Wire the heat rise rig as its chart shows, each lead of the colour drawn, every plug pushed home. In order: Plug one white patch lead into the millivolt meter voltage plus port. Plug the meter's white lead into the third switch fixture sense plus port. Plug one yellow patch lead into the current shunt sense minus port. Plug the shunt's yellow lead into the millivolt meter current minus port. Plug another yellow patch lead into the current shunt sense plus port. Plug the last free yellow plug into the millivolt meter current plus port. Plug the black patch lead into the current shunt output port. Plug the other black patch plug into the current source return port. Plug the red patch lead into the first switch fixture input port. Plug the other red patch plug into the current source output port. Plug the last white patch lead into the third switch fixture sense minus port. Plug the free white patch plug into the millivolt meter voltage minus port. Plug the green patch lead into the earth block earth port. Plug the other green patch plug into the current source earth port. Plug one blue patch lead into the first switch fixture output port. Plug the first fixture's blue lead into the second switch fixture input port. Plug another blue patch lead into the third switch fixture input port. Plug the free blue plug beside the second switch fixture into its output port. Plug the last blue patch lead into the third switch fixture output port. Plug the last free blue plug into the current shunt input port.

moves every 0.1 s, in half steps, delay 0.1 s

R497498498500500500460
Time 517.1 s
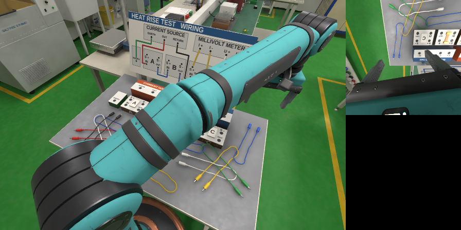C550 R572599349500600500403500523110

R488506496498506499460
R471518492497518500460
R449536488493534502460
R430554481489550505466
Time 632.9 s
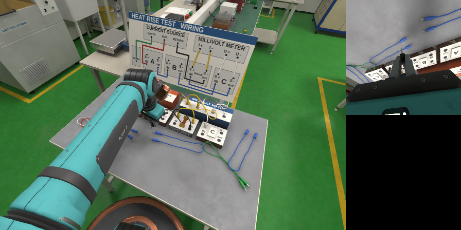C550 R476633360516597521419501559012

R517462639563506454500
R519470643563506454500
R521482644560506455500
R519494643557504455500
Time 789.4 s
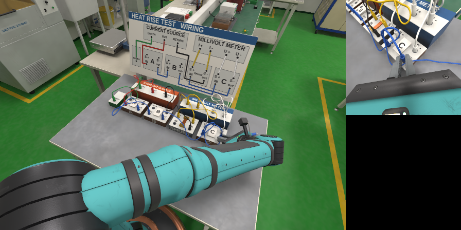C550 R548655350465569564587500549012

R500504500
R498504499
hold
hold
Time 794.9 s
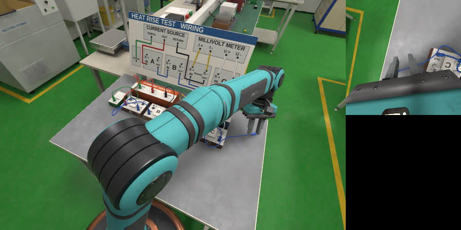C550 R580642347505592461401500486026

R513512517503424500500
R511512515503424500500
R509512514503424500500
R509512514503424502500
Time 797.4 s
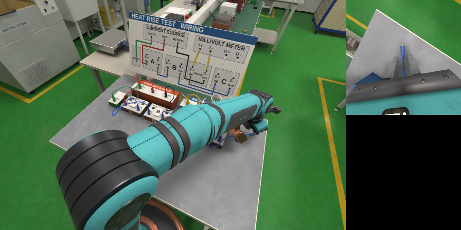C550 R591659362534594511533500405026

R526550509
R524544508500504500500
R515528503
R507516500
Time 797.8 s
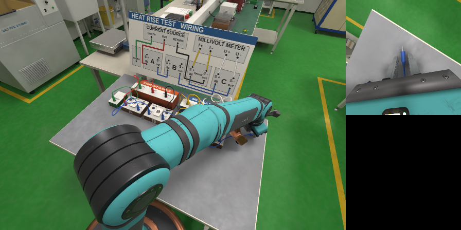C550 R595667363534594510531500405026

R503506500
hold
hold
hold
R498498499500500500474
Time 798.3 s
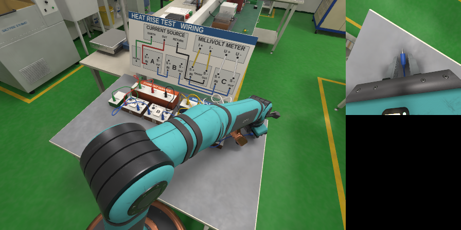C550 R595668363534594510530500405026

hold
hold
hold
R497494498
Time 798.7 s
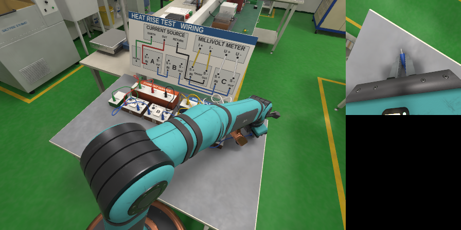C550 R595668363534594510530500405012

R495480494
R489462487500502500500
R476438472500508507500
R462422460497514515500
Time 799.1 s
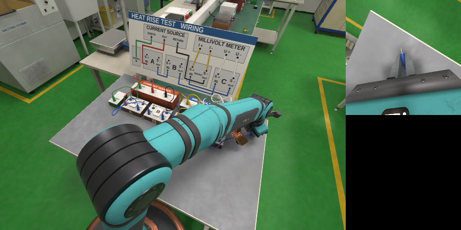C550 R594664362533594510529500404012

R454420454495518521500
R455430457493520522500
R467454471495514516500
R480474483
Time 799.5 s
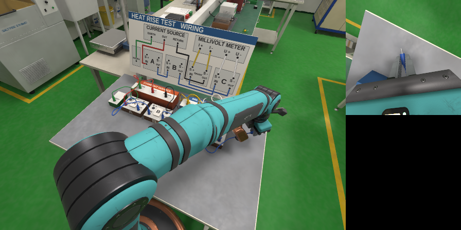C550 R587653355523597505520500402012

hold
hold
hold
R498498499
R483484490500506507500
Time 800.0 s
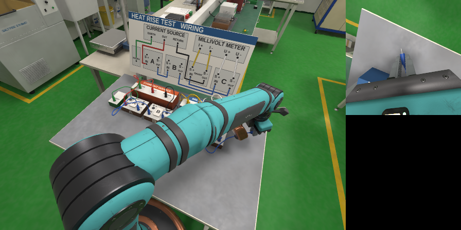C550 R587652354522597504519500402012

R457460471497516518500
R425436453496528532500
R399420441497538542500
R382418441499542549500
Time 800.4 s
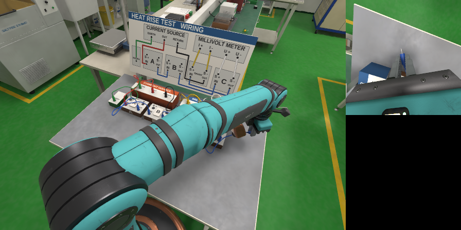C550 R577645349509600501506500400012

R374420445501546553500
R369426452504546555500
R367432462509546556500
R362440471511546555500
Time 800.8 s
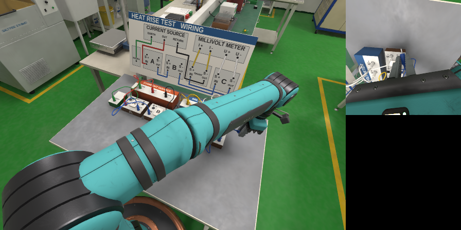C550 R557633341481598504481501402012

R360448482514546555500
R356458494518548553500
R355468505522548551500
R352476516526548549500
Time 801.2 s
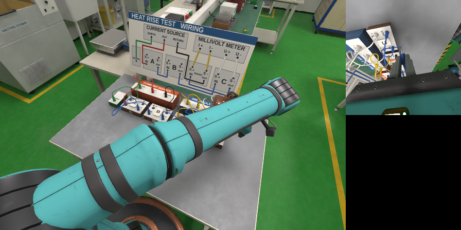C550 R535626340458588521455500410012

R351486527529546548500
R353500541531546545500
R360518556535546543500
R372538573536546539500
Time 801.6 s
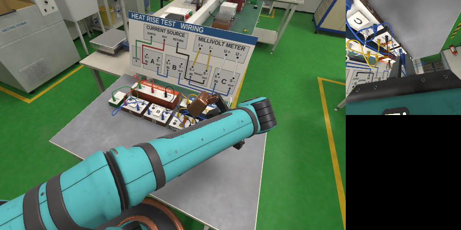C550 R512626346446570547434500425012

R389556587538544536500
R412574599538542533500
R439590607539542528500
R466598601531536522500
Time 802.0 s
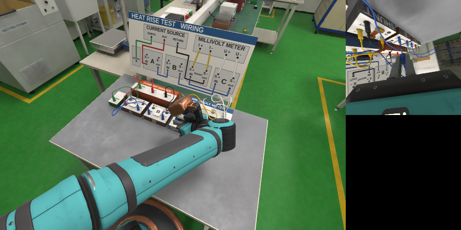C550 R496636361449548571419500442012

R486592584521526515500
R499576559
R502552534
R501530516
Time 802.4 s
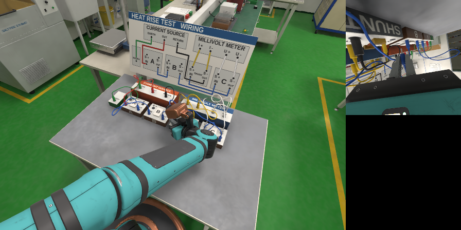C550 R495649373454538580413499451012

hold
R500504500
hold
hold
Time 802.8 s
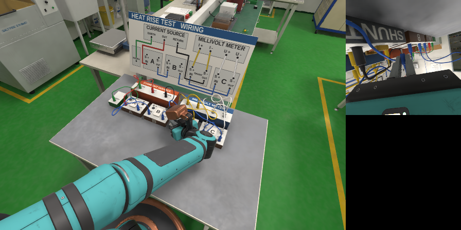C550 R495651374455538581413499451012

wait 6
R500508500497500498500
R500516503494500495500
R506516505494500495500
R512510507
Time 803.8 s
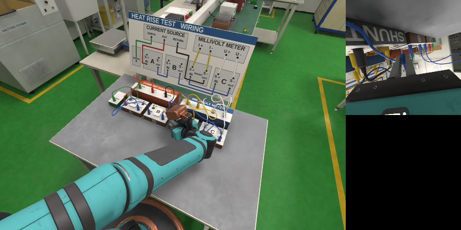C550 R495653374455540580413500451012

R517504507
R517500507
R510498503
R503498500
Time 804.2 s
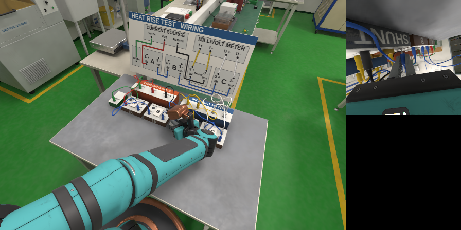C550 R498654375455542579413500451012

R498500496
hold
R498504496
R500506497
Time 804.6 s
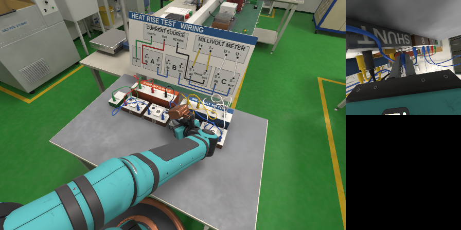C550 R498654375455541579413500451012

R498506499
R497508500
hold
R501506498
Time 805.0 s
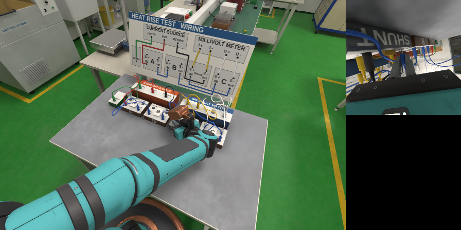C550 R497655375455541580413500451012

R501504498
R500504497
hold
hold
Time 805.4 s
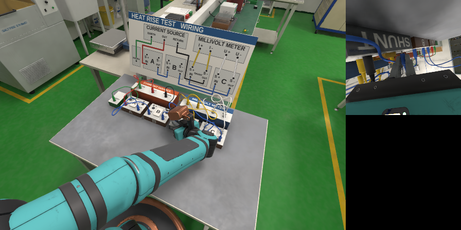C550 R497656375455541579413500451012

hold
R501508496
R501516496
R501522496
R501524496
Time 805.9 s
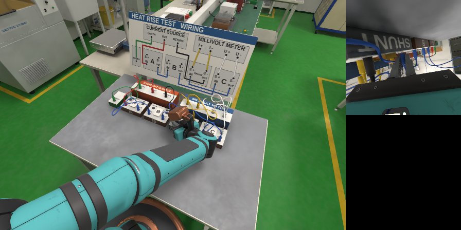C550 R497657375455540580413500451012

R501520496
R501516496
R501510496
R501502496
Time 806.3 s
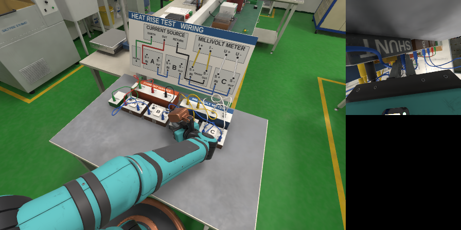C550 R497658375455539580413500451012

R501500496
hold
hold
hold
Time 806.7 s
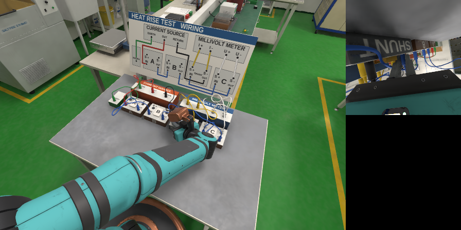C550 R497658375455541580413500451012

R501500496498500499518
hold
hold
hold
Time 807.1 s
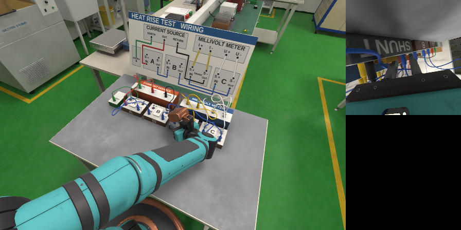C550 R497658375455541579413500451029

R507492488
R517480470
R532460442
R549440412
R551414403495500496500
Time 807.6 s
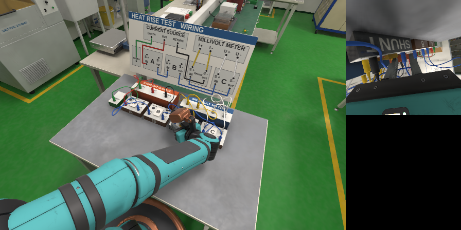C550 R501655370455541579413500451030

R535390412486500492500
R506372428477500488500
R476362441470500483500
R454360444467500481500
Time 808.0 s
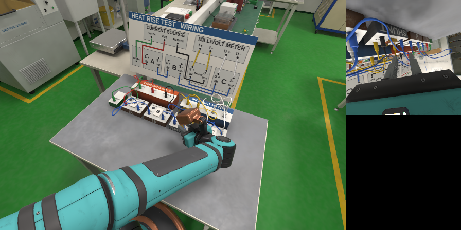C550 R506638356457549576413500451030

R439362445467500481500
R434374444470500483500
R438392450478500486500
R449416458486500492500
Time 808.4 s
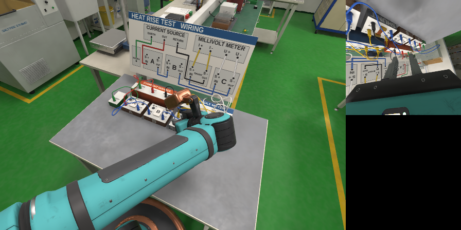C550 R496617348463566565413500451030

R462438470
R477460481
R488476489500500500500
R495488494
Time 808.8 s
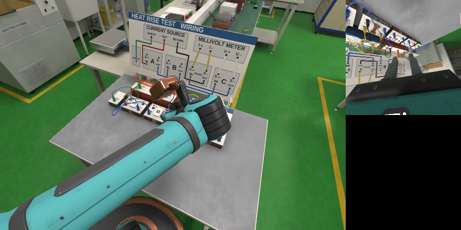C550 R490607343465570562413500451030

hold
hold
hold
hold
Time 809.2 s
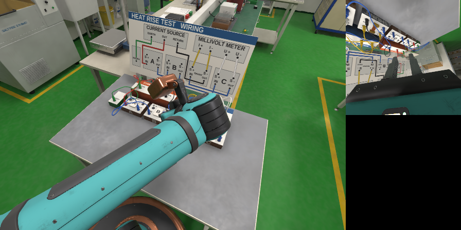C550 R490606342465570563413500451030

hold
hold
hold
hold
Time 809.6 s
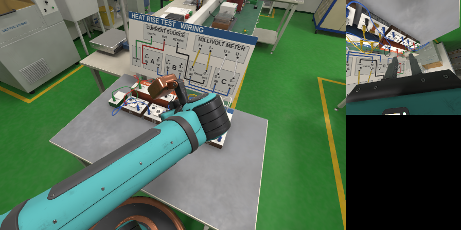C550 R490606342465570563413500451030

hold
hold
hold
hold
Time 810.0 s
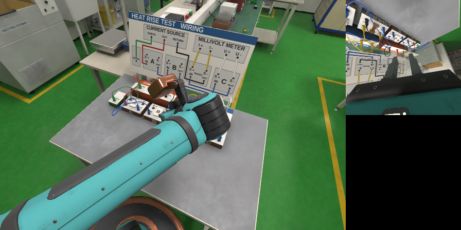C550 R490606342465570563413500451030

done
